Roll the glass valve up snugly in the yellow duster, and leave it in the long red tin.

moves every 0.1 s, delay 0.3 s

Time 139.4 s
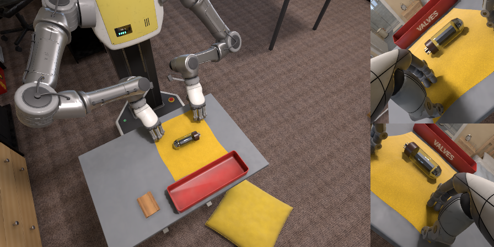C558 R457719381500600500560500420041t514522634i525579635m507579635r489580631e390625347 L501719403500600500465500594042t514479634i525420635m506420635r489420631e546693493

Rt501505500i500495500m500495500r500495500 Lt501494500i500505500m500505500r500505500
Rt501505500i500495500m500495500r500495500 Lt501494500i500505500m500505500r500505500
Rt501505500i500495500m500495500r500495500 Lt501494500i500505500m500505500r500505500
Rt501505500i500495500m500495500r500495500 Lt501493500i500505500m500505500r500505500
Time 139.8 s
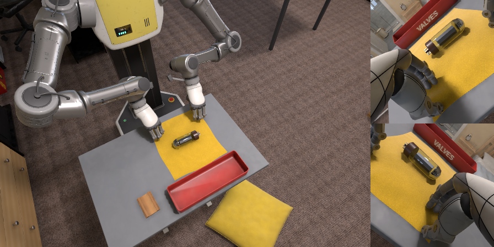C558 R457719381500600500560500420033t514525634i525574635m507574635r489574631e390625347 L501719403500600500465500594034t514476635i525425635m506426635r489426631e546693493

Rt501505500i500495500m500495500r500495500 Lt501492499i500505500m500505500r500505500
Rt501506500i500494500m500495500r500495500 Lt501492499i500506500m500505500r500505500
Rt501506500i500494500m500495500r500495500 Lt501492499i500506500m500505500r500505500
Rt501506500i500494500m500495500r500495500 Lt501494500i500506500m500505500r500505500
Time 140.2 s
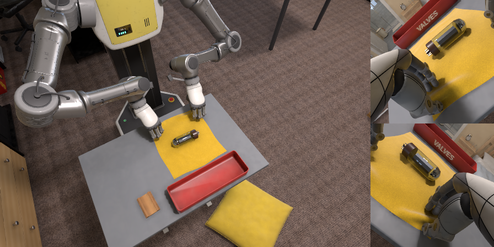C558 R457719381500600500560500420024t515528634i525569636m507568635r489568631e390625347 L501719403500600500465500594026t514474635i525431636m506432635r489432631e546693493

Rt501506500i500494500m500495500r500495500 Li500506500m500505500r500505500
Rt501506500i500494500m500495500r500495500 Lt501496500i500506500m500505500r500505500
Rt501506500i500494500m500495500r500494500 Lt501495500i500506500m500505500r500505500
Rt501506500i499493499m500495500r500494500 Lt501494500i500507500m500505500r500505500
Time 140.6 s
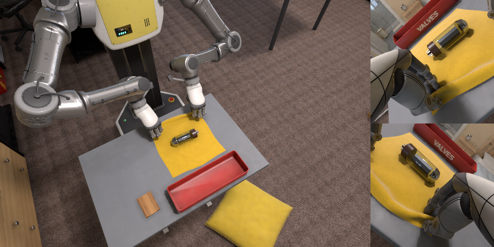C558 R457719381500600500560500420012t516533635i525562636m507562635r489562632e390625347 L501719403500600499465500594011t516466634i525438636m506439635r489438631e546693493

Rt501507500i499493499m500494500r500494500 Lt501494500i500507499m500505500r500505500
Rt501507500m500494500 Lt501494500m500505500r500505500
Rt501508499 Lt501494500
Rt501509498i499497499m500497499 Lt501495499m500502499
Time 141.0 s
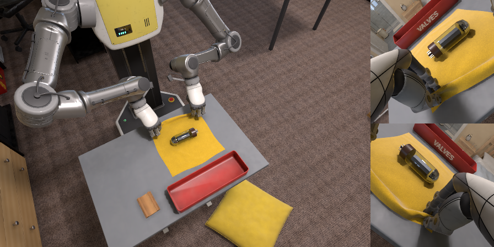C558 R457719381500600500560500420000t516539635i525555636m507556636r489555632e390625347 L501719403500600499465500594001t516462635i525445636m506445636r489444632e546693493

Rt502516495i498493497m499495497r500499500 Lt501488496i498506498m500504498
Rt503523492i497489496m499493496 Lt502481493i497510496m500506497
Rt503523491i497488495 Lt502479492i496511495m500507496
Rt503523491 Lt502480493m499507497
Rt503522492 Lt502480493i496510496
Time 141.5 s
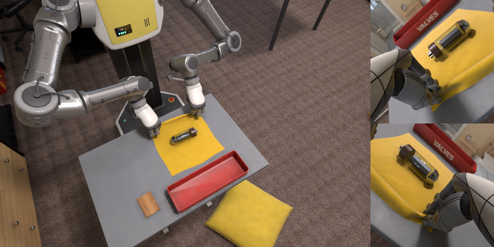C558 R457719381500600500560500420000t517540636i525553635m507553636r489552632e390624347 L501719403500600500465500594000t517460635i526447635m506446636r489448632e546693493

R499501501t503522492 L499502502t502480493
R498499502t503522492 L499500503501501500500t502480493
R497496505t503522492 L497497507t502480493
R494493509t503522492 L495494510500500500500t502480493
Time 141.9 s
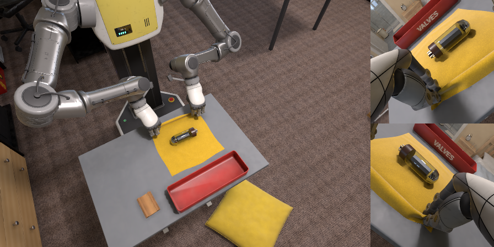C558 R457719381500600500560500420000t517541635i525553635m506553636r489551632e390625347 L501719403500600500465500594000t517459635i525447635m506447636r489448632e546693493

R492492515500500500500t503522492 L492492515t502480492e500500504
R490493518t503522492 L490493517t502480492
R490495518t503522492 L490496518t502480492
R491497516t503522492 L490497516t502480493
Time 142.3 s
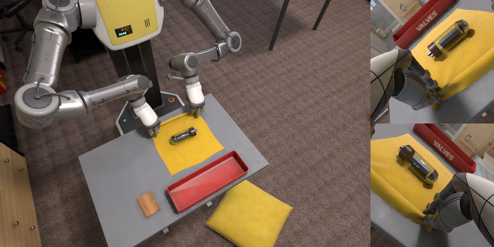C558 R456718383500600500560500420000t517541635i525553635m506553636r489551632e390624347 L500718405500600500465500594000t517459635i524447635m506447636r489448632e546693494

R493498512t503522492 L492498512t502480493
R494498508t503522492 L495499508t502480493
R497499504t503522492 L498499504t502480493
Rt503522492 L499499502t502480493
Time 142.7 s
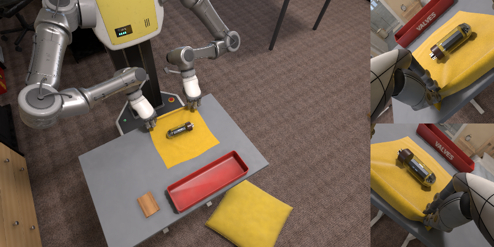C558 R453715390500600500560500420000t517541635i525553635m506553636r489551632e392626347 L496716412500600500465500594000t517459635i524447635m506447636r489448632e544695497

Rt503522492 Lt502480493
R499500501t503522492 Lt502480492
Rt503522492 Lt502480492
Rt503522492 Lt502480492
